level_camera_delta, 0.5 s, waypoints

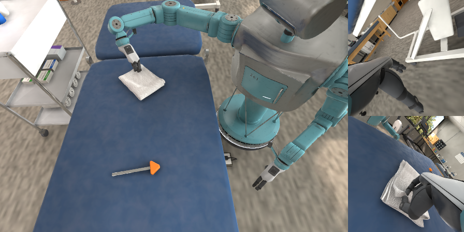R -228 633 685, -3 100 -6, 54 -3 -84, 0, tips 18 39 106, 19 55 107, 7 45 63. L 409 957 207, 1 100 1, 68 -1 73, 96, tips 15 12 123, 21 -106 124, 4 -106 125. Camera 1402, -4 85 53, 100 5 0

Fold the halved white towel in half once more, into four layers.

R500500508t500502498i500498498m500499503
